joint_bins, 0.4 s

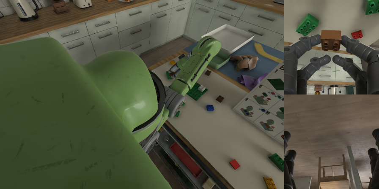R joints 52 -15 42 90 122 136 67, 306 -527 824, 3 -21 -98, 99 12 0, 126, tips 18 -74 147, 18 74 147, -18 74 147, -18 -74 147. L joints 27 11 71 32 26 -147 49, 458 536 979, -26 44 -86, -86 -50 1, 26, tips 18 20 148, 18 -23 148, -18 -9 144, -18 10 144. Torso joints 670. Base. Head 67 52. Camera 61 69 1510, 24 57 -79, 92 -39 0

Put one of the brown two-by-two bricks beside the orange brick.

128 128 128 128 128 128 128 255 128 128 128 128 128 128 128 128 128 128 128 128 109 177 76 111 114 169 107 23 128 129 128 128 126 129 128 127 128 128 129 128 128 128 128 128 128 128
